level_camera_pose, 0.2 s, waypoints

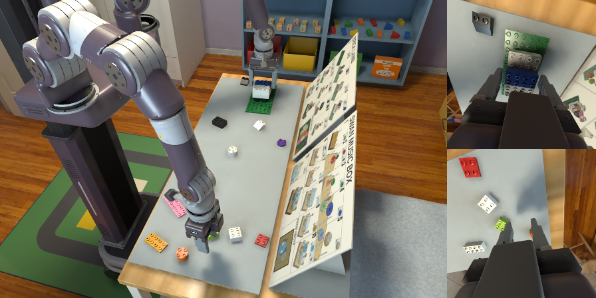R -91 790 475, 0 100 0, -36 0 -93, 40. L 106 798 1168, 0 100 0, 97 0 -25, 78. Base. Camera 873, -4 70 71, 100 6 0
R477697369500600500464500407040 L526700542500600500597500475078 B500500500

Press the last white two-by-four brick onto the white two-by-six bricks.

L526698542500600500597500475078
